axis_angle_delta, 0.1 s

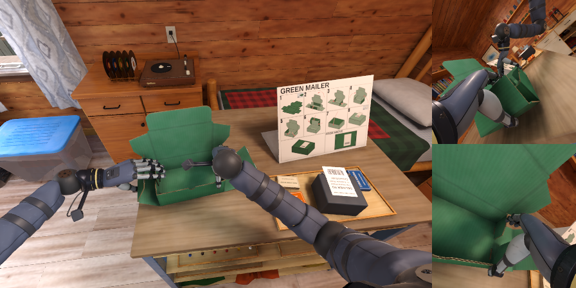R 535 -115 70, 10 -1 -99, 98 -18 10, 96, tips 16 -19 119, 22 112 121, 4 113 122, -12 114 118, -29 111 98. L 521 118 82, 14 -64 -76, 5 77 -64, 96, tips 15 9 123, 21 -106 124, 4 -106 126, -13 -107 122, -28 -104 102. Base. Head -12 46. Camera 126 -16 632, 68 -15 -72, -22 -98 0

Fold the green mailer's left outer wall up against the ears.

right position: -0.3 0.0 -1.2; rotation: -0.01 1.00 -0.01 3.0; thumb: 0.2 0.1 0.1; index: 0.0 -1.9 0.5; middle: 0.0 0.0 0.0; ring: 0.0 0.0 0.0; little: 0.0 0.0 0.0
left position: 0.2 -0.1 -0.1; rotation: -0.77 0.63 -0.09 0.2; thumb: 0.0 -0.3 0.1; index: 0.0 0.0 0.0; middle: 0.0 0.0 0.0; ring: 0.0 0.1 0.0; little: 0.0 0.0 0.0
base: 0.0 0.0 0.0
